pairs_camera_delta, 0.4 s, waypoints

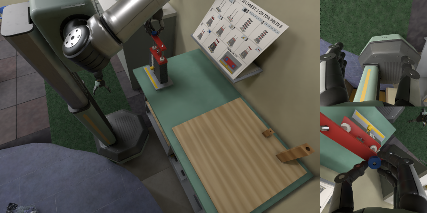R -32 -442 896, -4 50 87, -93 -35 15, 27, tips 0 -21 145, 23 17 145, 0 24 147, -23 15 145. L -572 -148 1505, -12 65 75, 97 -8 22, 126, tips 0 76 145, 23 -74 147, 0 -74 147, -23 -74 147. Base. Camera 1701, 2 -51 -86

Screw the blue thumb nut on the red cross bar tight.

R: position x=-2 y=-1 z=-1 rotation rx=-1.2 ry=+27.9 rz=+46.8 grip=-15 thumb thumb_x=+0 thumb_y=+6 thumb_z=-2 index index_x=+0 index_y=+1 index_z=+0 middle middle_x=+0 middle_y=-6 middle_z=-2 ring ring_x=+0 ring_y=+1 ring_z=+0 | L: position x=+0 y=+0 z=+0 rotation rx=+0.0 ry=+0.1 rz=+0.0 | base forward=+0 left=+0 turn_left=+0.0
